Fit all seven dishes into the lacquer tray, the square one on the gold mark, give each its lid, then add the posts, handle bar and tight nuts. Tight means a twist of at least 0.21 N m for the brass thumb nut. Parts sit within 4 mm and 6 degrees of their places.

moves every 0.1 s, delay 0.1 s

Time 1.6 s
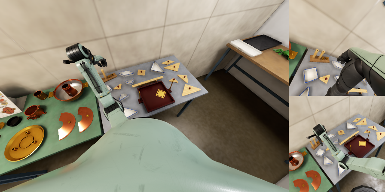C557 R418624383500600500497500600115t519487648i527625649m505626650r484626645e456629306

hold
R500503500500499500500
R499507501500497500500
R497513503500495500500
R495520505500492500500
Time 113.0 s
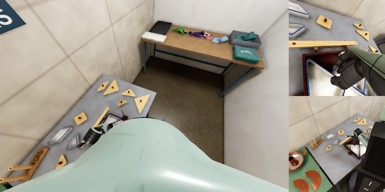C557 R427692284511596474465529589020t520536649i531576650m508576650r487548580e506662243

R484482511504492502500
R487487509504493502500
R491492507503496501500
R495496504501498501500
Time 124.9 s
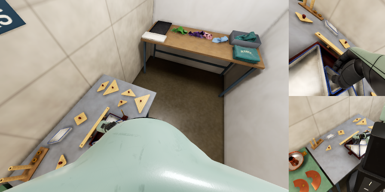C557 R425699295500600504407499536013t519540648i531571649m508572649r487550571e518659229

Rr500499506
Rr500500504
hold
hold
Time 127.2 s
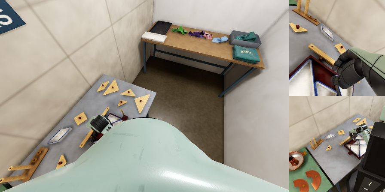C557 R417682296508600499409507540017t519538649i531574650m508574649r487548580e504662243

R512514501498499498500
R517519500498499497500
R516522500498500497500
R513523500498500498500
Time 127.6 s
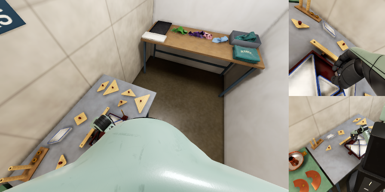C557 R422688296511599497409511539017t519538649i531574650m508574649r487548580e506661240

R507520500499500498500
R503515500500500499500
R500509500
R500506500
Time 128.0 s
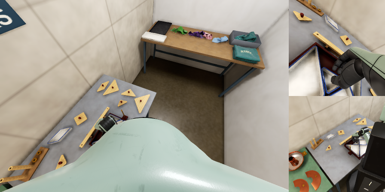C557 R426696296513599495409514539017t519538649i531574650m508574649r487548580e509661237

R501505499
R501505499
R502504499
R503502499
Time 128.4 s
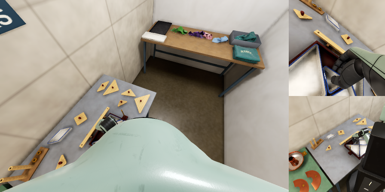C557 R426699296513599495409514539017t519538649i531574650m508574649r487548580e510661236

R504500499
R504500499
hold
hold
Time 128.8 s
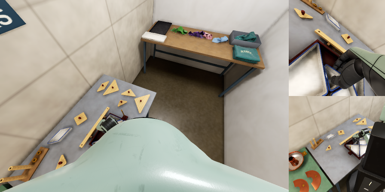C557 R428699295513599495409514539017t519538649i531574650m508575649r487548580e512661235

hold
R501500500
R503499500500501500500
R503500500
R502500500500501500500
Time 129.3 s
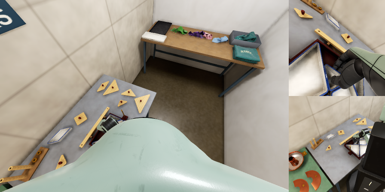C557 R429699295513599495409514539017t519538649i531574650m508575649r487548580e512660235

hold
R501500500i499500500
Rm500500501
hold
Ri500500499m500499500
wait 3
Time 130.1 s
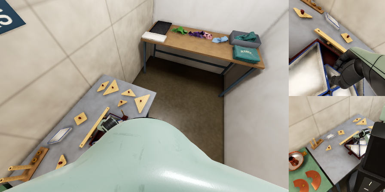C557 R429699295513599495409514540017t519538649i531575649m508575650r487548580e512660234

R499496501
R497491501i500500501
R497484500
R496478499
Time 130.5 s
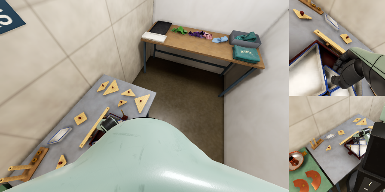C557 R428697295513599495409514540017t519538649i531575650m508574650r487548580e511661235

R488475498i500499500
R479476497500501500500
R476481497
R478486497
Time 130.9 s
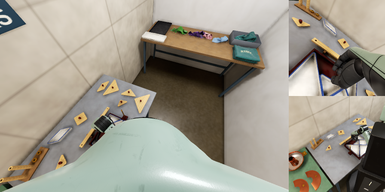C557 R423687295513599495410514541017t519538649i531574650m508574650r487548580e506661240

R485491498499501500500
R492494498
R497497499500500500500
hold
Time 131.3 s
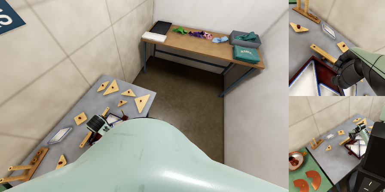C557 R416683293513599494410514542017t519538649i531574650m508574650r487548580e500662245

R500500500
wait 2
R496500500
R490500499
R483500499500501501500
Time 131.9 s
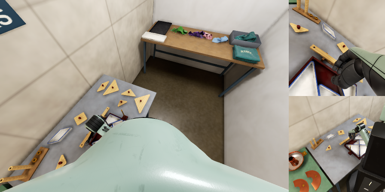C557 R415683293513599494410514541017t519538649i531574650m508574650r487548580e499662246

R476499499
R467499499
R460500500501500501500
R456501501501501502500
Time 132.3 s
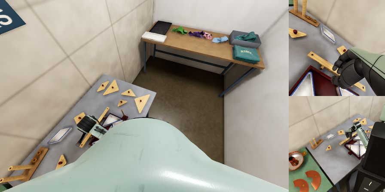C557 R403682293512599494410514542017t519538649i531574650m508574650r487548580e492661250

R453502501501501502500
R453501499501501502500
R453500498501501502500
R451501499501501502500
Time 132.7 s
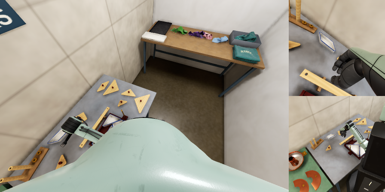C557 R382683293511599495411512544017t519538649i531574650m508574650r487548580e478659255

R450502501501501503500
R451503500501501503500
R453502500
R453500499501501502500
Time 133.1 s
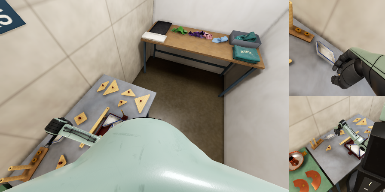C557 R361684293509599496411510545017t519538649i531574650m508574650r487548580e462654258

R453500498501501503500
R454501498501501503500
R455502499501501503500
R458506499
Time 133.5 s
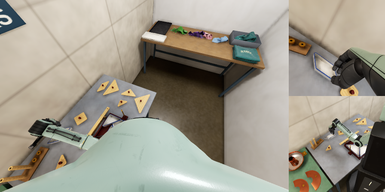C557 R340685292507600497412508546017t519538649i531574650m508574650r487548580e446645260

R464511500501501502500
R474516500
R484519500
R492516501
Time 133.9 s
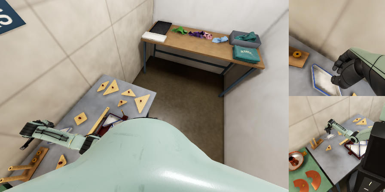C557 R326690292507600497412507547017t519538649i531574650m508574650r487548580e434636261

R496510502
hold
R500502501
hold
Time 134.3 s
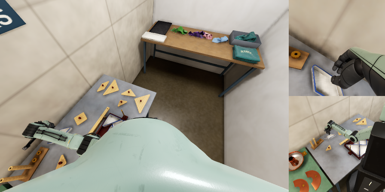C557 R324694292506600498412506547017t519538649i531574650m508574650r487548580e432635261

hold
hold
hold
R501508500
R501515500
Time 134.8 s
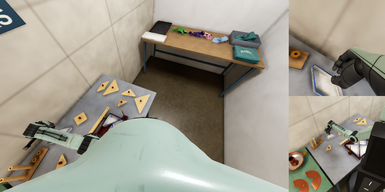C557 R324695292505600498412506547017t519538649i531574650m508574650r487548580e433635261

R501518500
R500515501
R500508501
R501502500
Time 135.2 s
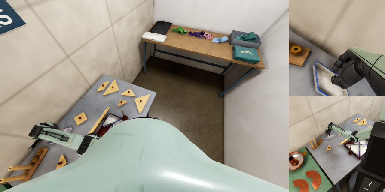C557 R324702292506600498412506547017t519538649i531574650m508574650r487548580e433635262

hold
hold
Rt500502500i500497500m500499500
Rt500505500i500494500m500495500
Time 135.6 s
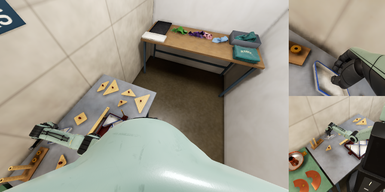C557 R324702292505600498412506547016t519538649i531574650m508574650r487548580e433635262

Rt500505500i500494500
Rt500505500i500494500m500495500
Rt500505500i500494500m500495500
Rt500505500i500494500m500495500
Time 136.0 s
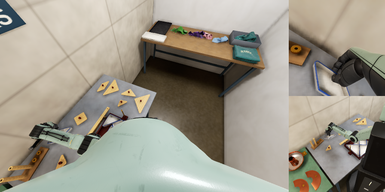C557 R324702292505600498412506547005t519544649i531567651m508568650r487548580e433635261

Rt500499500i500496499m500495500
Rt501507498i499495498m500498499
Rt502521492i497490495m499493495r500501497
Rt504533485i496485493m499488492r500500496
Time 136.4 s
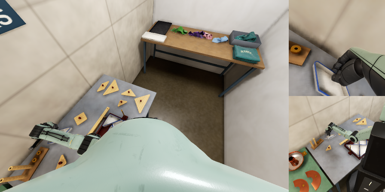C557 R325702292505600498412506547000t519545649i531563650m508564650r487548580e433635261

Rt505535483i496483492m499486492
Rt505534484i496482492r500500497
Rr500500497
Rr500500497
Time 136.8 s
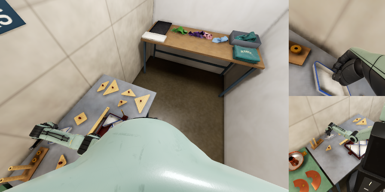C557 R325702292505600498412506547000t519547648i531563650m509564649r487548575e433635261

Rr500501497
Rr500501497
R500498501
Rr500501497
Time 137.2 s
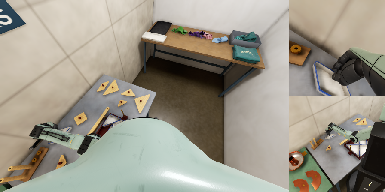C557 R325702292505600498412506547000t519547648i531563650m509564649r487549571e433635261

hold
hold
R500494500r500501498
R500488500
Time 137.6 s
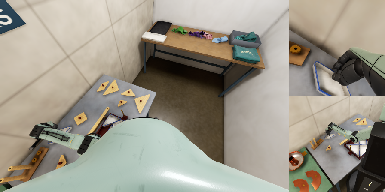C557 R325702293505600498412506547000t519547648i531563650m509564649r487550568e433635262

R501481500
R504475500
R513471500
R525473500500500500500
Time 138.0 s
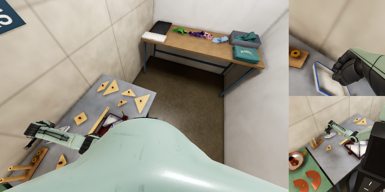C557 R326692293505600498412505547000t519547648i531563650m509564649r487551567e434636261

R537482501500499500500
R545491502
R548497502
R548500503500499499500
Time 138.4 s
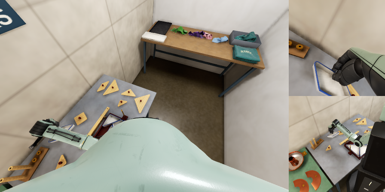C557 R339686293503600499412504547000t519547648i531563650m509564649r487551567e446645260

R548502502
R548503502500499499500
R548502501
R549501500500499499500
